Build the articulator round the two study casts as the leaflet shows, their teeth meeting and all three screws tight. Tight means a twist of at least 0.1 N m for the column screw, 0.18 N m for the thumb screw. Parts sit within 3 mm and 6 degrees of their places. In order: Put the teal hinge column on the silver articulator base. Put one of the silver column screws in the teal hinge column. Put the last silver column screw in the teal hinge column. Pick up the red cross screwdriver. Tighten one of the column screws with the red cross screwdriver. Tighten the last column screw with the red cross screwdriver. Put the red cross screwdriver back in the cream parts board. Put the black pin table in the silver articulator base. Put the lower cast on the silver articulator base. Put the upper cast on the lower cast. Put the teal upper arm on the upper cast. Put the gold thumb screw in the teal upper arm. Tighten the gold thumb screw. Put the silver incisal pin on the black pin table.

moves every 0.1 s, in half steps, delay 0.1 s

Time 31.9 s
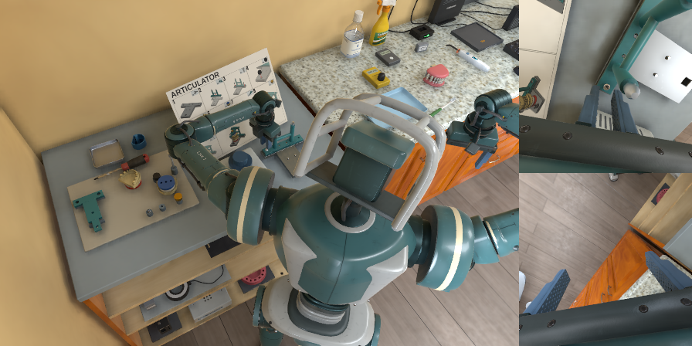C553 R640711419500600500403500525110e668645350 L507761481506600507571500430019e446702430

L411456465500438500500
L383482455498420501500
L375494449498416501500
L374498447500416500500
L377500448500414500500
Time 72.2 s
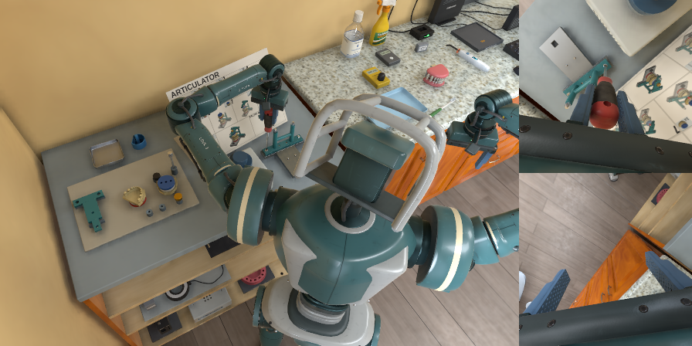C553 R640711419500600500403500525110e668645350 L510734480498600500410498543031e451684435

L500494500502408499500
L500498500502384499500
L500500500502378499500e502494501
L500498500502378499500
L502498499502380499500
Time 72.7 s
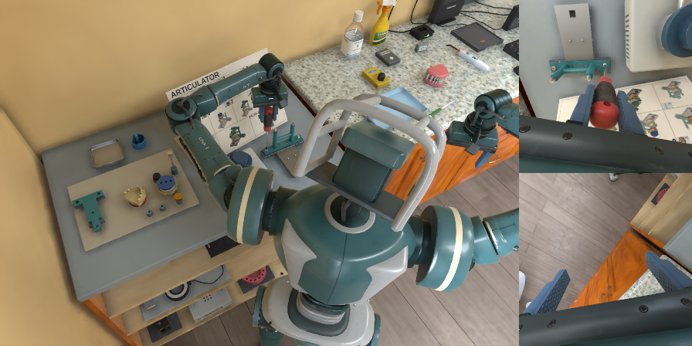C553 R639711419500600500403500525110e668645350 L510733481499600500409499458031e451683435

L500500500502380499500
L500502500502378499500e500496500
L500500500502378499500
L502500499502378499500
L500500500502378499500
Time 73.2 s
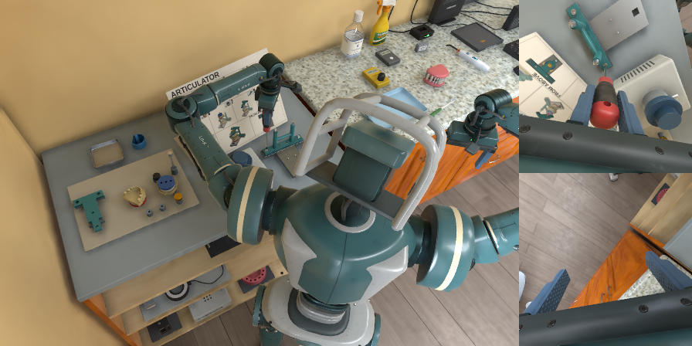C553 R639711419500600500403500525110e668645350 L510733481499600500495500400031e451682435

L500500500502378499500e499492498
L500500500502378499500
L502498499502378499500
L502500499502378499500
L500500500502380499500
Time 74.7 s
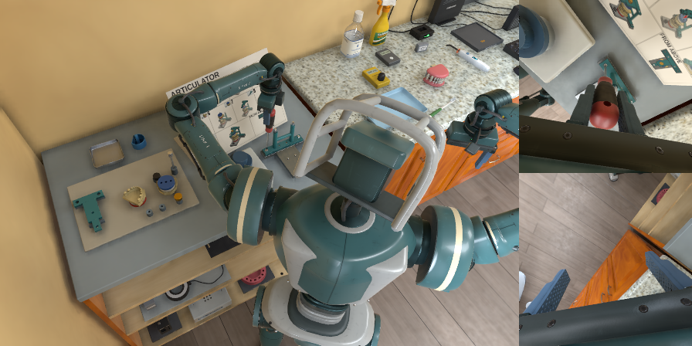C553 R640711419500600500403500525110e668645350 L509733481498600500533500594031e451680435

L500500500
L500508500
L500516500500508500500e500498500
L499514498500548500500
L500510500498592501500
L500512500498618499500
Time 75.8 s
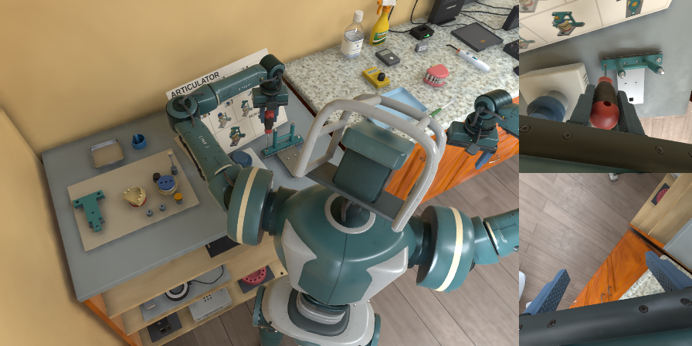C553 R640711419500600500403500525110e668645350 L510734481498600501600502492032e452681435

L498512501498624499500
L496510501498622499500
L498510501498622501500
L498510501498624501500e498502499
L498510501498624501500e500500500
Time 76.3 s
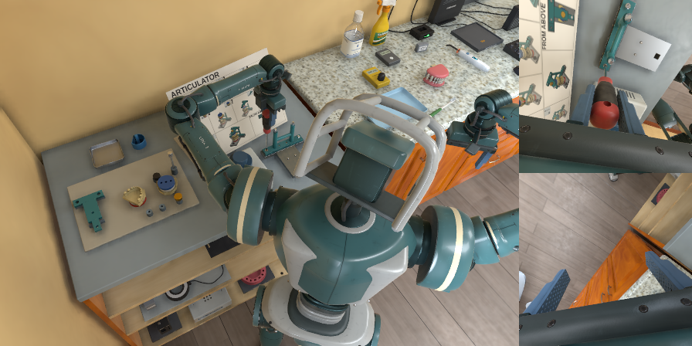C553 R640711419500600500403500525110e668645350 L510734481499600501549501413032e451682435

L498510501498624501500e498502499
L498510501498624501500
L496510501498624501500
L497512503498622501500
L499512502498622501500
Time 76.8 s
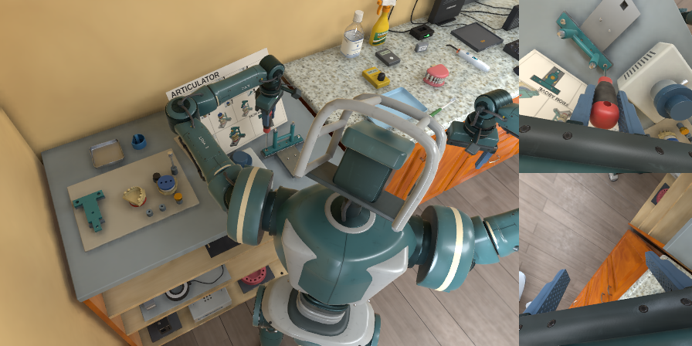C553 R640711419500600500403500525110e668645350 L510734481499600500435500424032e451683435

L499510502498622501500
L499510502498624501500e500500500
L499510502498624501500
L500510500498616501500
L498502501498574501500
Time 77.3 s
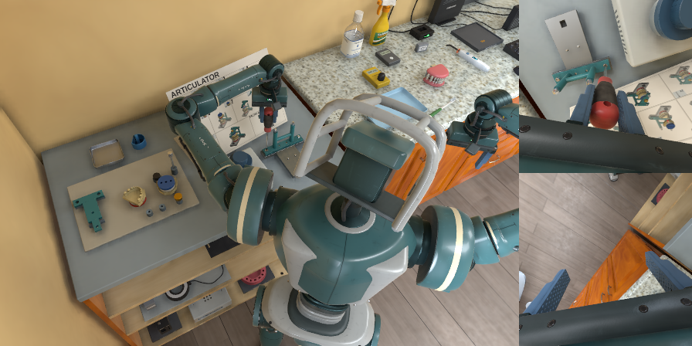C553 R640711419500600500403500525110e668645350 L510734480498600500403499523032e451683435

L498494501500522500500
L498494501500458500500
L499494498502408499500
L499498498502384499500e502492501
L500498500502378499500
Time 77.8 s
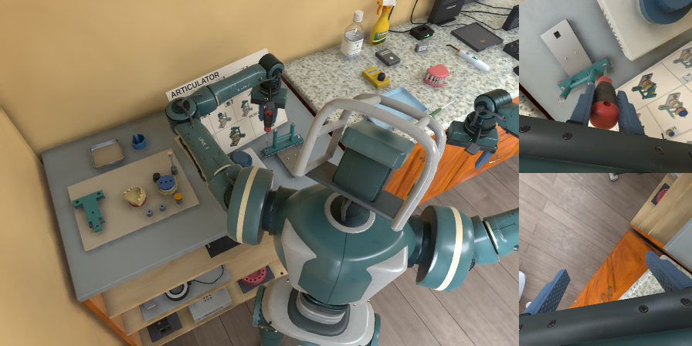C553 R639711419500600500403500525110e668645350 L510733480499600500400499501031e451683435

L501498502502378499500
L500500500502378499500
L500500500502378499500
L502500499502378499500e499490498
L502500499502378499500
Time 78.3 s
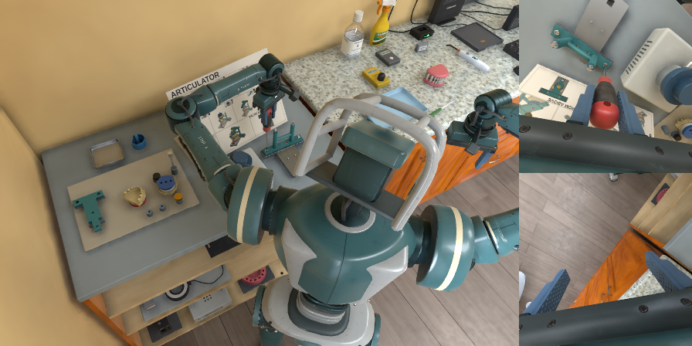C553 R639711419500600500403500525110e668645350 L510733481499600500454500411031e451682435

L500500500502378499500
L500500500502380499500
L500500500502380499500
L500500500502378499500
L500500500502378499500e502494501
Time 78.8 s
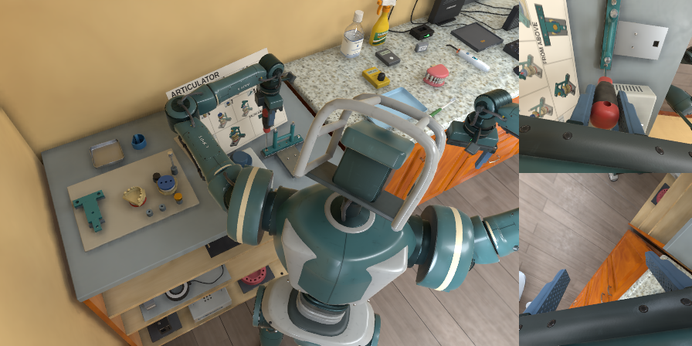C553 R639711419500600500403500525110e668645350 L510733481499600501557501418031e451682435

L500500500502378499500
L500500500502378499500
L500500500500378500500
L500500500500378500500e502490499
L502500499502378499500
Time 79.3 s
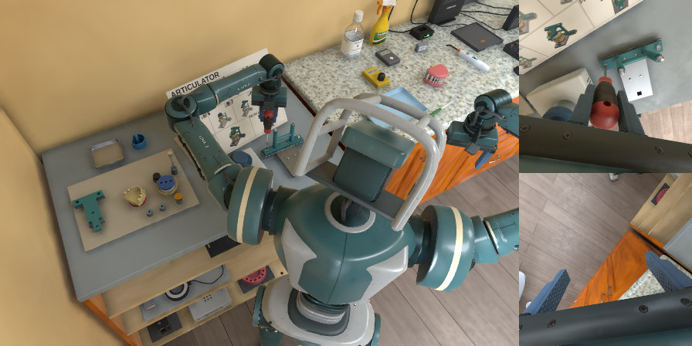C553 R639711419500600500403500525110e668645350 L509733481499600501599501514031e451680435

L502500499502378501500
L500500500502378499500
L501500502502386499500
L500498500500428500500
L500498500500472500500
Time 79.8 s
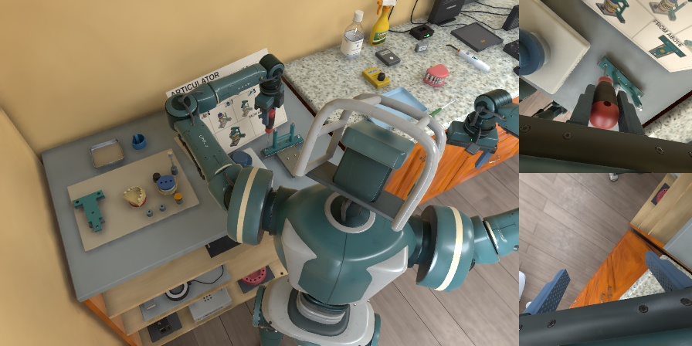C553 R639711419500600500403500525110e668645350 L509733481498600501538500593031e451680435

hold
hold
L500508500500500500500
L498516499500508500500
L498514499498548501500
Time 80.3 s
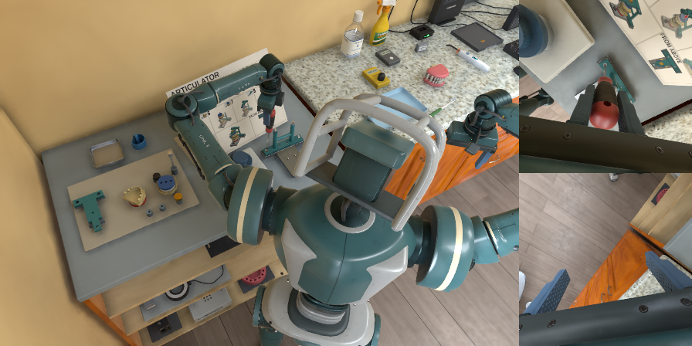C553 R639711419500600500403500525110e668645350 L509734481498600500533500594032e451680435

L500512500498592501500e500502500
L500512500498618501500e500502500
L498512501498624501500e495506497
L498512501498624501500e501508502
L498512501498622501500e501506502
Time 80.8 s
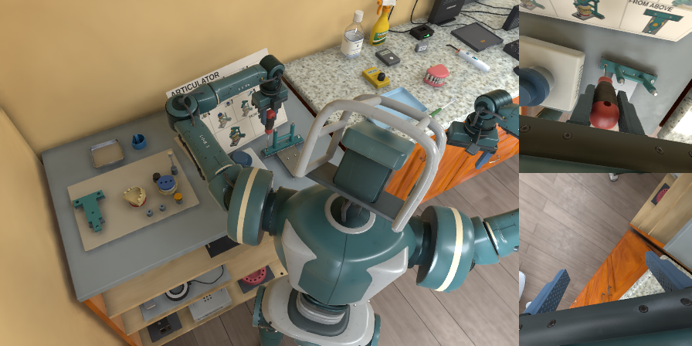C553 R640711419500600500403500525110e668645350 L510734481498600501594501535032e451680435

L498510501498622501500
L498510501498624501500
L498510501498624501500
L498510501498624501500
L498510501498622501500
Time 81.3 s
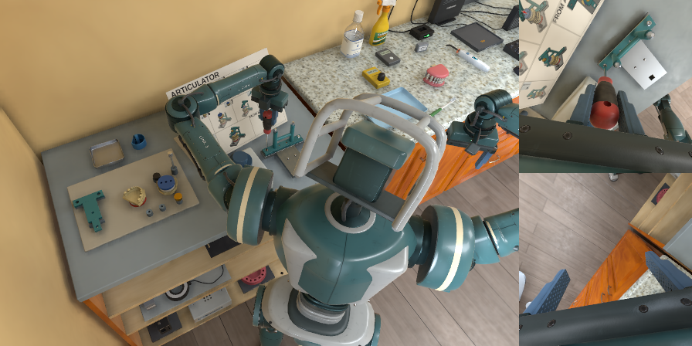C553 R640711419500600500403500525110e668645350 L510734481499600501574501433032e451682435

L498510501498622501500e498504499
L498510501498624501500e500500500
L498510501498624501500e498504499
L498510501498624501500e498504499
L498510501498624501500
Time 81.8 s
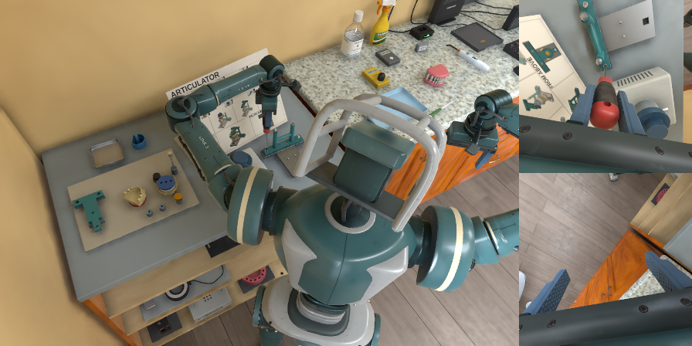C553 R640711419500600500403500525110e668645350 L510734481499600500474500403032e451682435

L499510502498624501500
L497510503498622501500
L499510502498622501500
L499510502498624501500
L499510502498624501500e500500500
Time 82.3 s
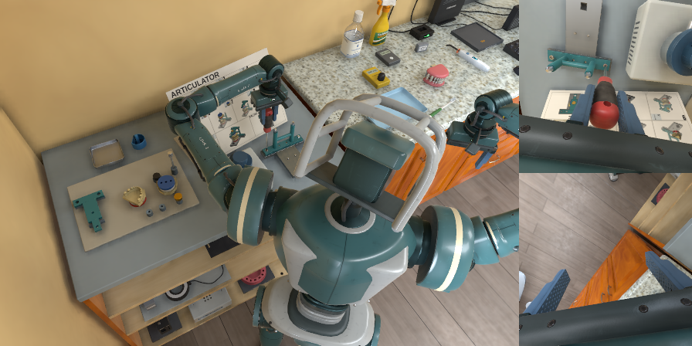C553 R640711419500600500403500525110e668645350 L510734481499600500402499479032e451684435

L499510502498614501500
L501502502498574501500
L500494500500524500500
L498494501502462499500
L498496501502416499500
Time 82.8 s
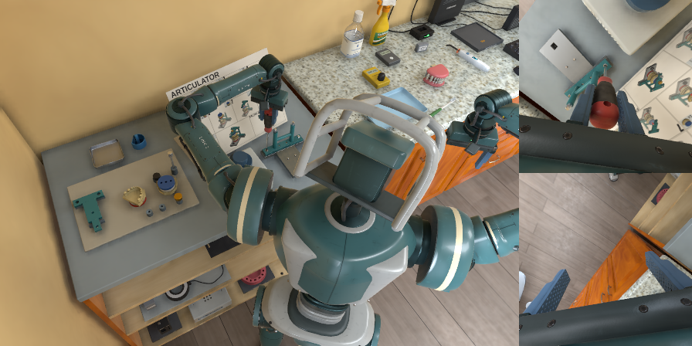C553 R639711419500600500403500525110e668645350 L510733481499600499408499539031e451683435

L500498500500394500500
L500500500500390500500
L499500498502388499500e497492497
L499500498502388499500
L499498498502388499500
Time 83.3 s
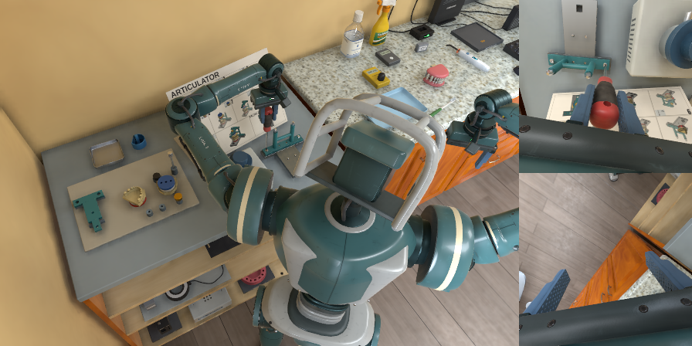C553 R640711419500600500403500525110e668645350 L510733481499600500415499447031e451682435

L500498500502388499500
L500500500502388499500
L502500499502388499500e502492501
L502500499500388500500
L502498499502390499500
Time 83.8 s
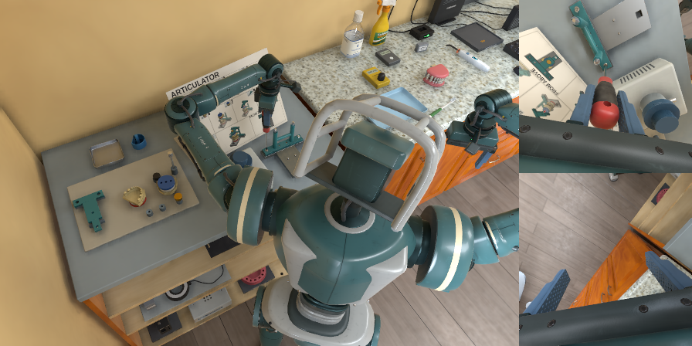C553 R639710419500600500403500525110e668645350 L510733481499600500500500400031e451681435

L502500499502390499500
L502500499502388499500
L500500500500388500500
L501500502500394500500e502490499
L501500502500432500500
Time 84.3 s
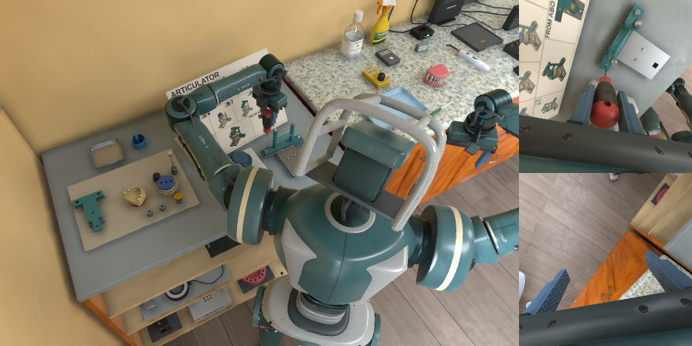C553 R639711419500600500403500525110e668645350 L510733481499600500584501446031e451681435

hold
L499500498501496502500
hold
hold
L500508500
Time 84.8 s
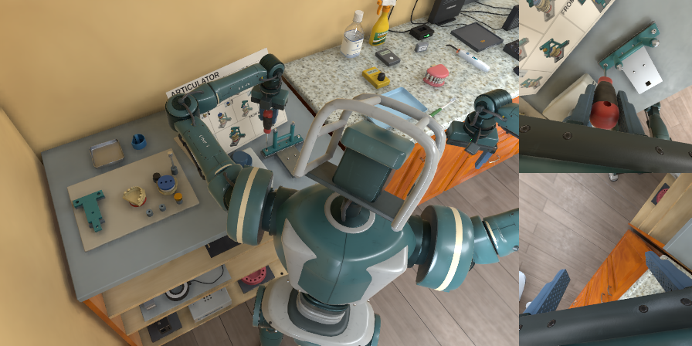C553 R639711419500600500403500525110e668645350 L510733481498600501593502464031e451680435

L502514499500506500500
L500514500500540500500
L500512500498576501500
L498512501498596499500
L498510501498600499500
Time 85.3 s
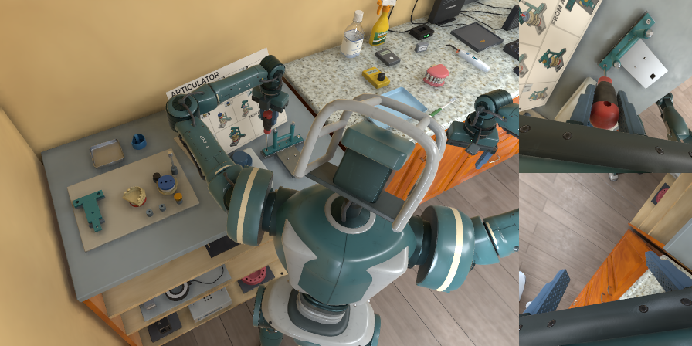C553 R640711419500600500403500525110e668645350 L510734481498600501575502434032e452681435

L498510499498600499500
L499510498498596501500
L500510500498584501500
L498510501498572501500e498502499
L498510501498564499500e498500499
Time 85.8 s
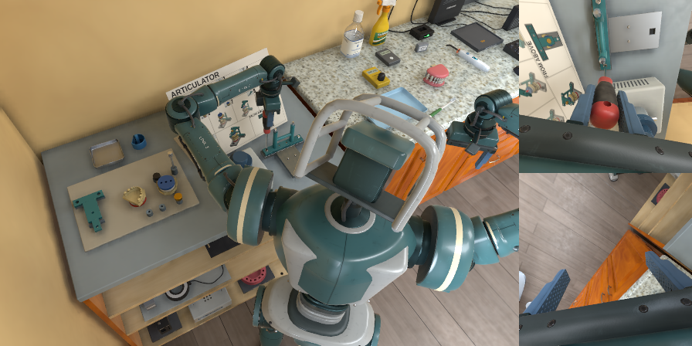C553 R640711419500600500403500525110e668645350 L510734481499600501503501400032e451682435

L498510501498562499500e498502499
L498510501498562501500e500502500
L498510501498560501500
L501500502500490500500
hold
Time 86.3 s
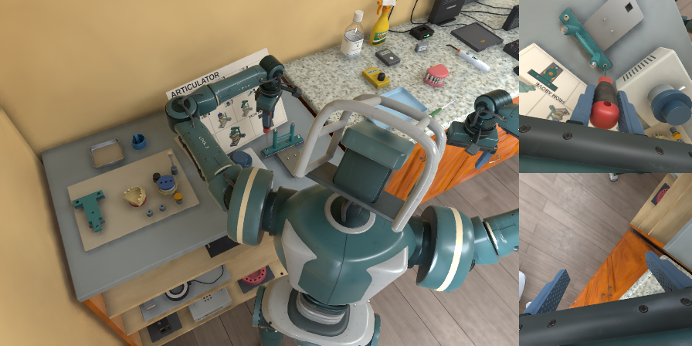C553 R640711419500600500403500525110e668645350 L510734481499600500455500411031e451682435

hold
hold
hold
L500494500
L500486500
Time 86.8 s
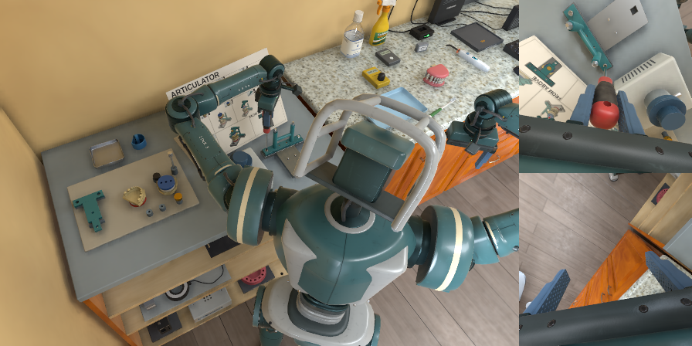C553 R640711419500600500403500525110e668645350 L510734481499600500470500405031e451682435

L500484500
L500486500500498500500
L500486500500486500500
L502486499500468500500
L508486493500446500500
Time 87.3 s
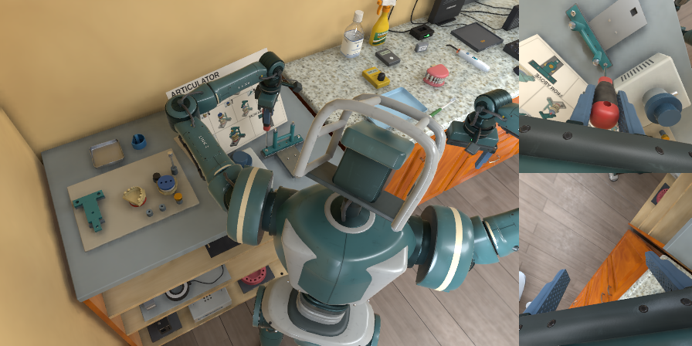C553 R639711419500600500403500525110e668645350 L510730481499600500477500403031e451680435

L517488487500426500500
L527494480500408500500
L535500477500398500500e515492508
L540502486499392498500e522486510
L544502500499392498500
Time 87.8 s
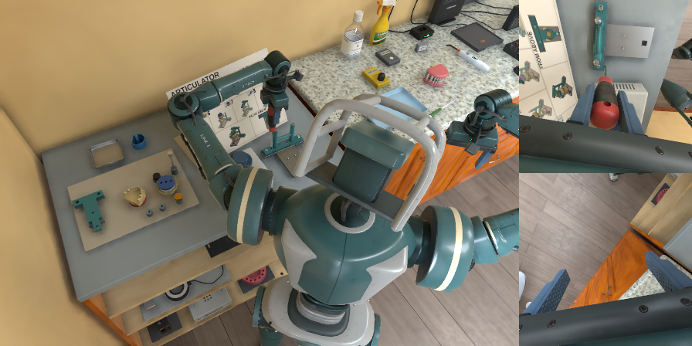C553 R639711419500600500403500525110e668645350 L516729477499600500550500413031e455678437

L548500515500392500500
L552500522500392500500
L551500527500390500500
L552498529500390500500
L552498529502392499500
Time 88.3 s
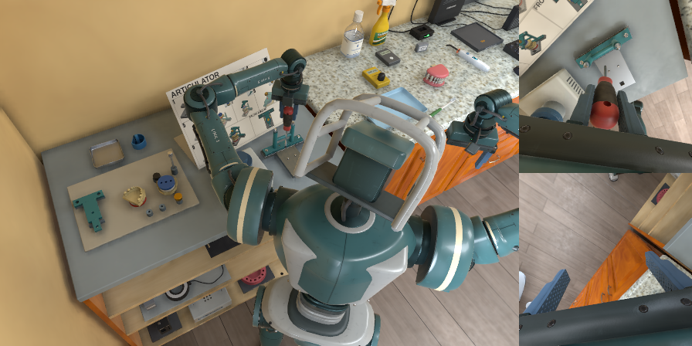C553 R640711419500600500403500525110e668645350 L529729482500600499600500494031e467677442

L551500527502392499500
L544500529502392499500
L532498532500392500500e544490508
L518498534500392500500e537488506
L510498535500392500500
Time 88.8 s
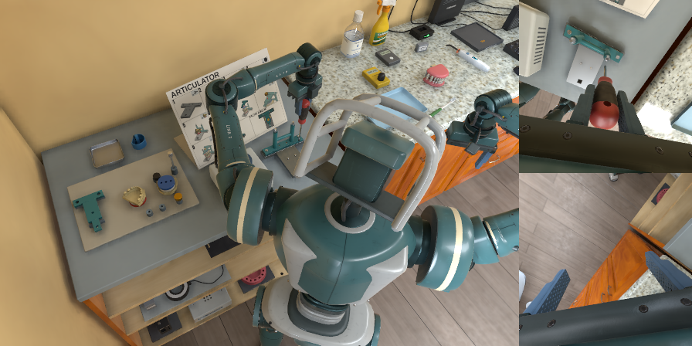C553 R640711419500600500403500525110e668645350 L539729490501600500561500579031e480675445

L501500533501402502500
L498500530501416502500
L498506521500442500500
L501512512500466500500
L502510506500484500500
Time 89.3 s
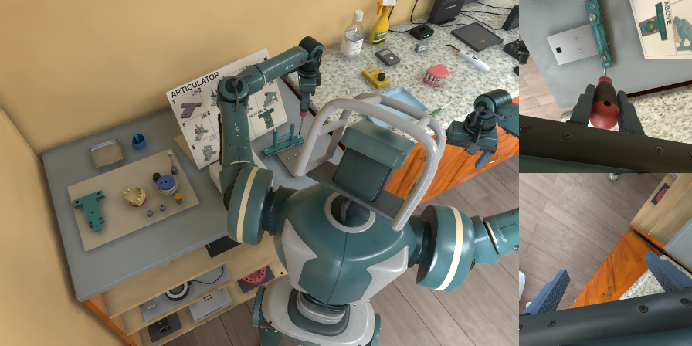C553 R640711419500600500403500525110e668645350 L540729497500600500493500600031e485675446

L501502502
hold
hold
L498504501
L496510501
L496518501
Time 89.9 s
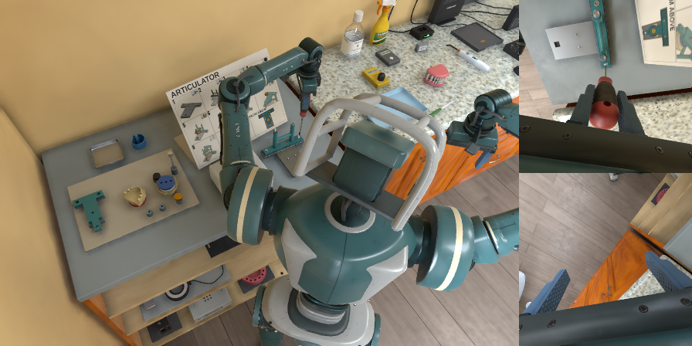C553 R640711419500600500403500525110e668645350 L540731497500600500489500599031e485676446

L500522500500508500500
L500518500500548500500
L500510500501592502500
L500510500500616500500
L500510500500620500500
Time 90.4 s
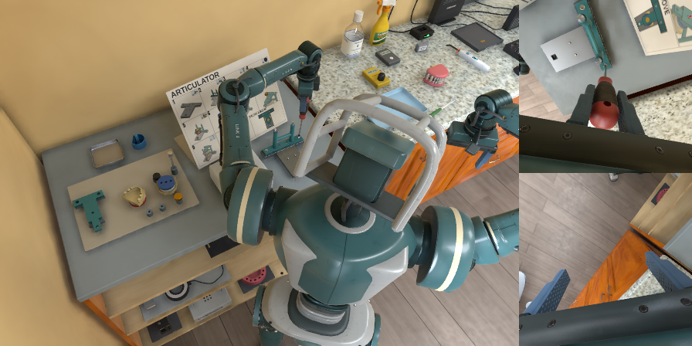C553 R640711419500600500403500525110e668645350 L540733497499600501531499595031e485678447

L500510500500622500500
L500510500500622500500
L498510501500620500500
L498510501500622500500
L498510501501622502500
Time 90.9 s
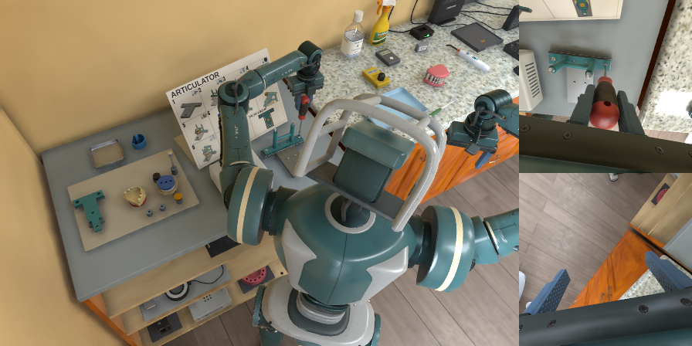C553 R640711419500600500403500525110e668645350 L540733498500600501599499517032e484679447

L498512501501620502500
L498510501501620502500e498500499
L498510501501622502500
L498510501501622502500
L496510501501622502500
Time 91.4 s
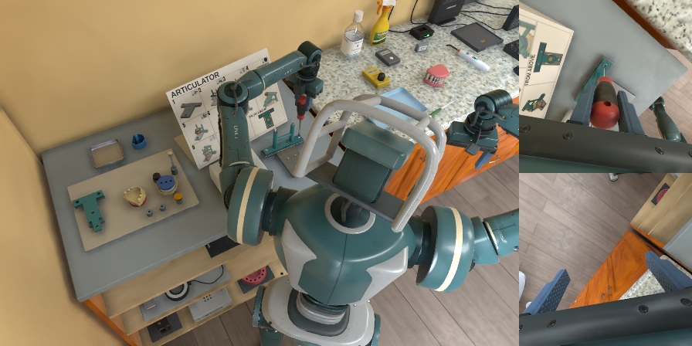C553 R640711419500600500403500525110e668645350 L540733498501600501561500421032e484680447

L496510501501622502500
L496510501501622502500
L498510501501622502500
L499510502501622502500
L499510502501620502500
